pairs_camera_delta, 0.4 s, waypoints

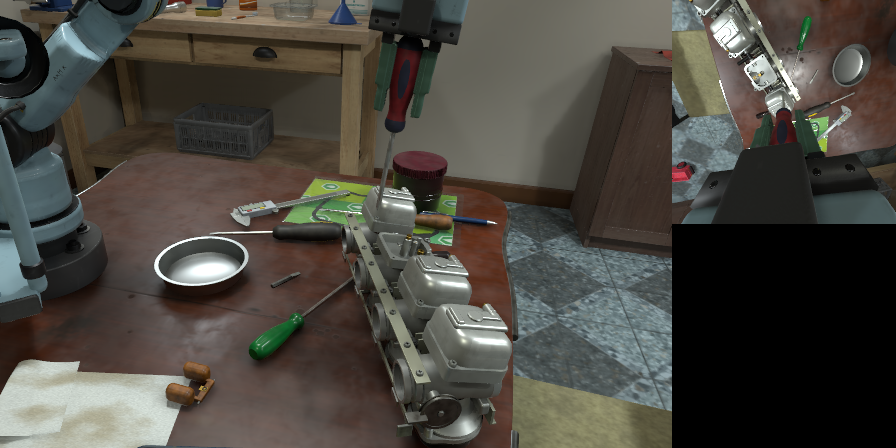R 73 -141 586, -16 88 44, -97 -21 9, 32. Camera 424, 3 -88 -48

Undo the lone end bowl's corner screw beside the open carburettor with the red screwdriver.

position x=+0 y=+0 z=+0 rotation rx=-6.3 ry=+38.8 rz=+18.7 grip=-10
